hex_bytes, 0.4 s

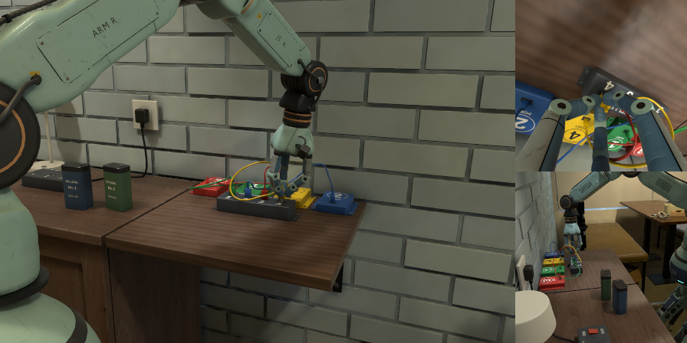R 63 298 946, -13 99 4, -93 -14 35, 3, tips 0 -8 145, 10 5 146, -8 3 146. Base. Camera 1159, 0 26 97, 100 -1 0

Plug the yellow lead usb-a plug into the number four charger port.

7FB7FB7F2800800800F9A80078B82386F84182F77684C831800800800
